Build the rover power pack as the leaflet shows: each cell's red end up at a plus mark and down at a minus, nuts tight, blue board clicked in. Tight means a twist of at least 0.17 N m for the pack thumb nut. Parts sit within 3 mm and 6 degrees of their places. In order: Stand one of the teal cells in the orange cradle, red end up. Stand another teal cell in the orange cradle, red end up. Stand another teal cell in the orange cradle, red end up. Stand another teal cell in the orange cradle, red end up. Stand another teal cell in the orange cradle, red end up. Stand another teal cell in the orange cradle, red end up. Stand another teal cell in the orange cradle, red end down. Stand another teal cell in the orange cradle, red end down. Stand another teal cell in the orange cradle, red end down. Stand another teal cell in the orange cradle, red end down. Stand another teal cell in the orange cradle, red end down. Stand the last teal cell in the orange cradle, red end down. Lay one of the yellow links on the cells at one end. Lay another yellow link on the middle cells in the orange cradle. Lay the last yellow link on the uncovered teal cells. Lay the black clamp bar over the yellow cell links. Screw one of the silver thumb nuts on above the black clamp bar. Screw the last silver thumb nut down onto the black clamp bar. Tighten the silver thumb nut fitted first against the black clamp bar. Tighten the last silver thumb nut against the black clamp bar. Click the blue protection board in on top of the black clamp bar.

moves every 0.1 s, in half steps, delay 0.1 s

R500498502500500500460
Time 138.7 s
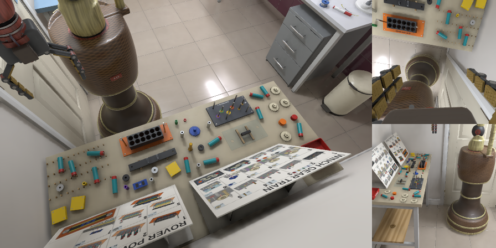C561 R407613343500600500418500443132e391495435

R495512491500502500460
R487532474500504500460
R478562451504504503500
R473588430509506507460
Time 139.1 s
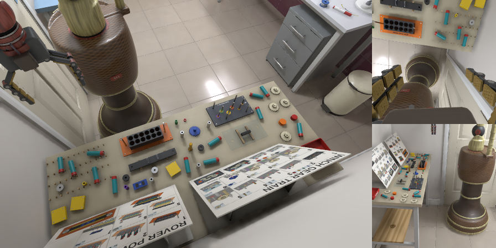C561 R404620338500600502417500445123e392498426

R468606417513506510460
R465610413515506512460
R465608415517504512460
R465606417517504512460
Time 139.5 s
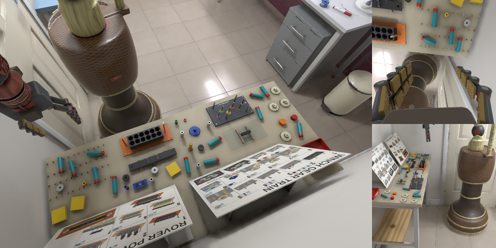C561 R398643320492599514414501448086e394513396

R466608419517504512460
R470610421515504512460
R478600439509502509460
R486582466503500504467
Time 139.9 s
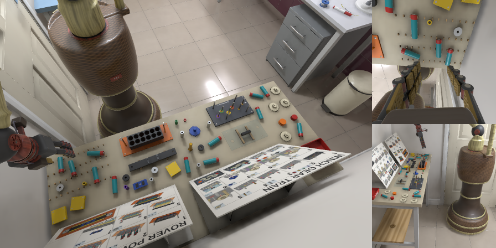C561 R392666303486595527413501451050e394538372

R495550491500500502500
R498518502
hold
hold
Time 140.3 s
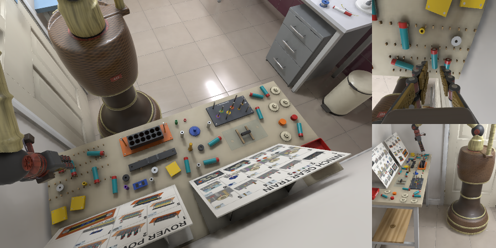C561 R391673302485595527413500451026e395543368

hold
hold
hold
R501494504
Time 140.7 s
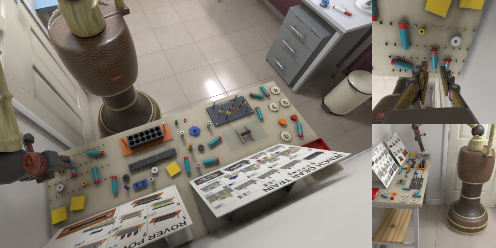C561 R391673302485595527413500451026e395543368

R501492504
hold
hold
hold
R497530504
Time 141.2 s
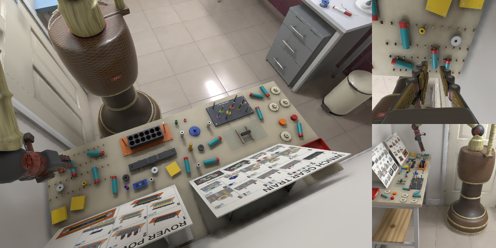C561 R391673302485595527413500451026e395543368

R497562506
R497578506
R500562502
R499534504
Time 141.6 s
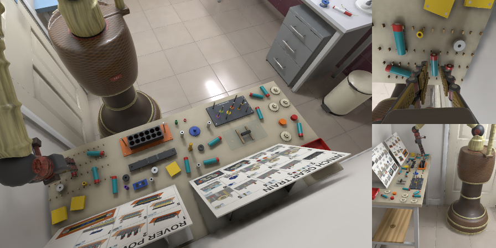C561 R391685302485595527413500451026e395551364

hold
hold
R501496504500498500474
hold
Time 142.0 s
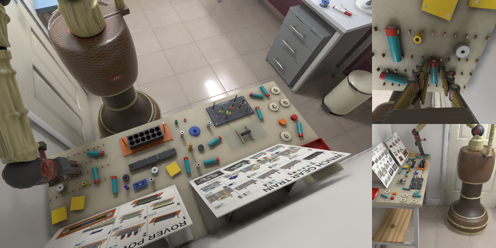C561 R390688302485595527413500451026e395552364

hold
R500496500
hold
hold
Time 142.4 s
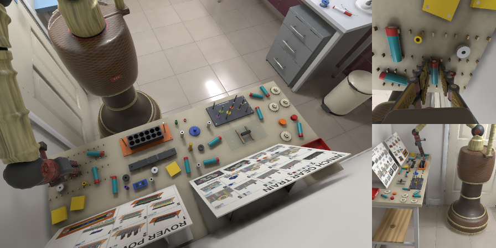C561 R391688302485595527413500450021e395552363

hold
hold
hold
hold
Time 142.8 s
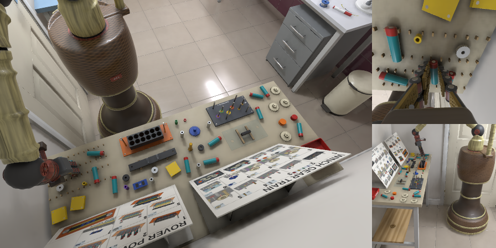C561 R391688302485595527413500450017e395552363

hold
hold
R501494504
hold
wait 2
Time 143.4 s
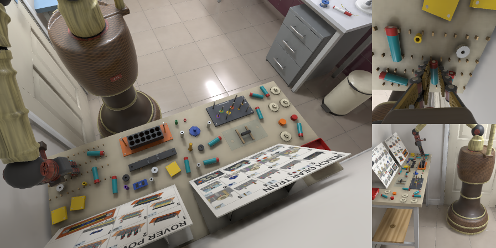C561 R390688302485595527413500450017e395552364

R501472504
R501444504498502500500
R501410506487506494500
R502396512474508486500
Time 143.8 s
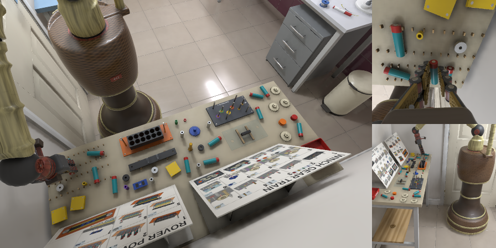C561 R391681302485596525413500451017e395548365

R515402524458508480500
R532424536448510479500
R550454547440510482500
R560474550435508485500
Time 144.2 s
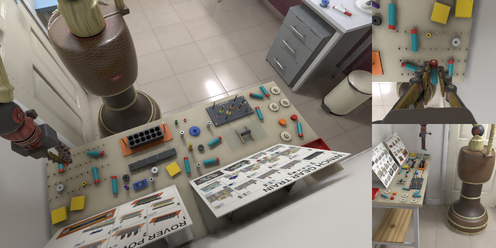C561 R395663307499600494410496457017e391524385

R563490555435506485500
R562492552436506483500
R558496552436506480500
R560498552437504476500
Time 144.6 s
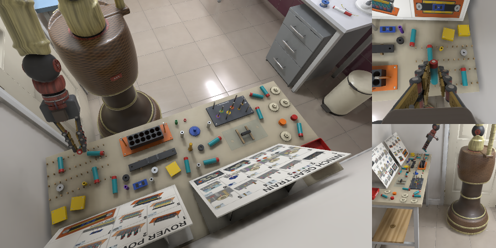C561 R407661318507586449407487466017e394513408

R561502544443500474500
R555506529453498476500
R551520515459496476500
R549536512459496476500
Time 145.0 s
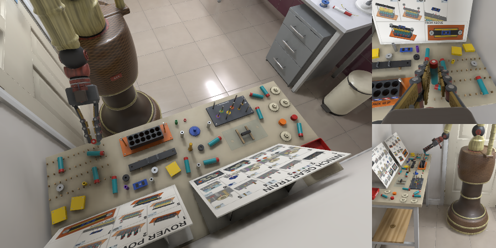C561 R419662325518558421404491472017e398520412

R531552526461498477500
R513560542467500477500
R501564536480498485500
R500564518491498493500
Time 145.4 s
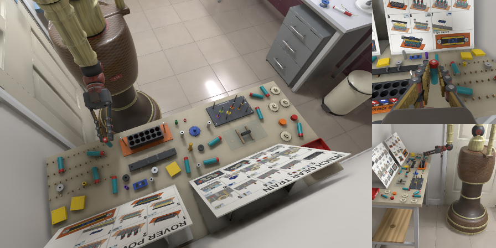C561 R424674332526532409404499472017e405547398

R499546504
R500520502500500500500
hold
Re514504451
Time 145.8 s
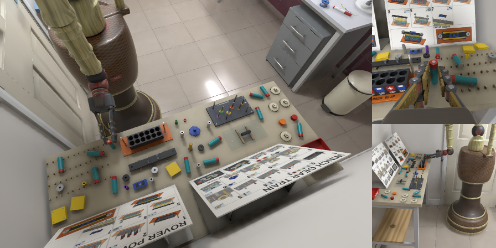C561 R424680332526531409404500472017e406554395

Re515506449
hold
Re508508483
hold
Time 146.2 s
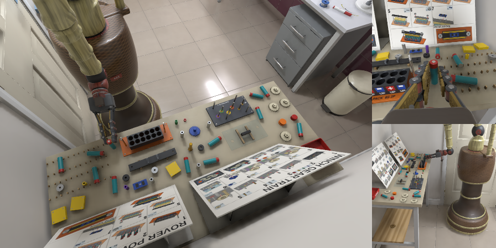C561 R424680332526531409404500472017e407554390

hold
hold
hold
R498498500
hold
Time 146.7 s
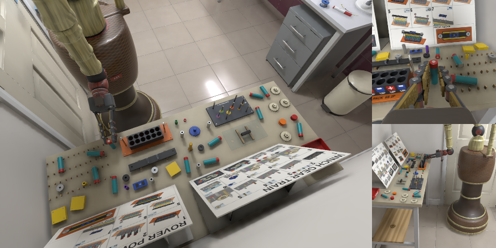C561 R424680332526531409404500472017e407554390

R498498500
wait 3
R500500502
R500504502
R498506502
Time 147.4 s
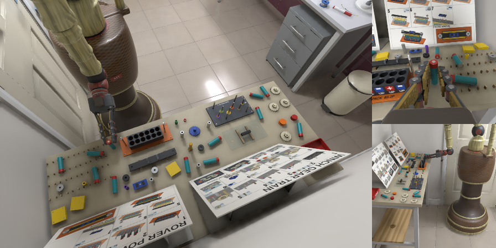C561 R424681332526531409404500472017e407555389

R498506502
R498506502
R500506502
R500506502
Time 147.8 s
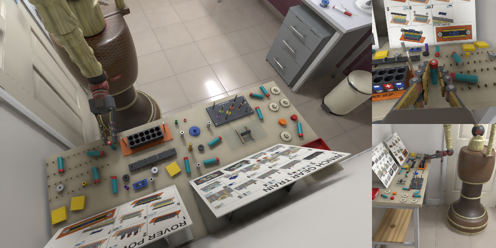C561 R424683332526531409404500472017e407557389

R500496502
hold
hold
hold
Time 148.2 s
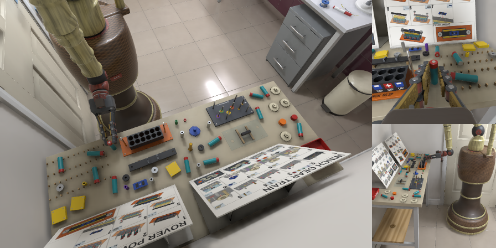C561 R424683332526531409404500472017e407557389

hold
hold
R500498502500500500514
hold
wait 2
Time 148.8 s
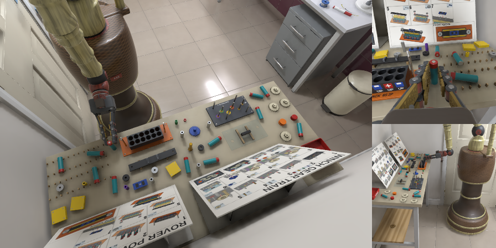C561 R424683332526531409404500472018e407557389

hold
R498496502
R498494502502500500500
R500492502512500504500
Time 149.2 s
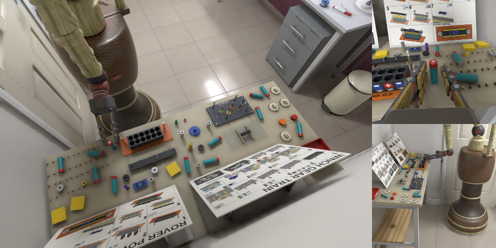C561 R424683332526531409404500472031e407557389

R500488500525500507500
R500482498537500511500
R500480498547500512500
R500480498553500515500
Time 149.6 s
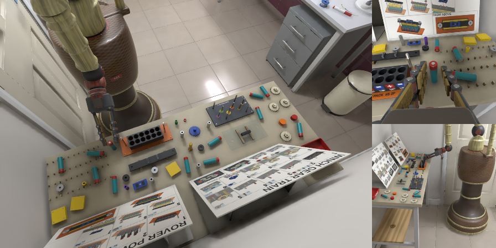C561 R424681331524554419404500472031e405539395

R501480496556502515500
R501484494558502518500
R501484494560500518500
R501486492560500516500
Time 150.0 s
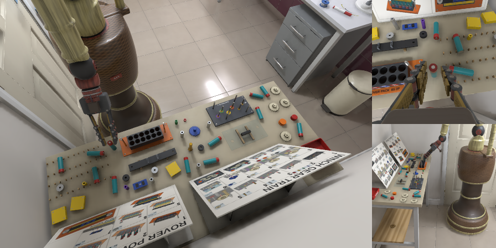C561 R424678330515584447404500472031e404522401

R501488490558500516500
R501494492554500515500
R503494492551500515500
R499496492543500514500
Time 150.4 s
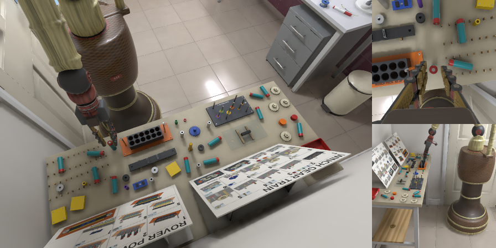C561 R425677328505598483404500472031e405520395

R501496494535500511500
R500498498522500505500
hold
hold
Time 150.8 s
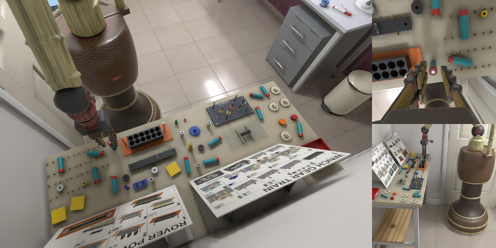C561 R425677327500600500404500472031e407524390

hold
R502498502
R504500503500500500469
hold
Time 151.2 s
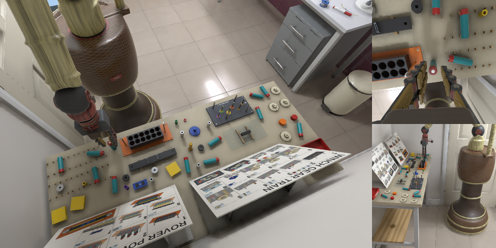C561 R425677327500600500404500472031e407524389

hold
hold
R500496502
hold
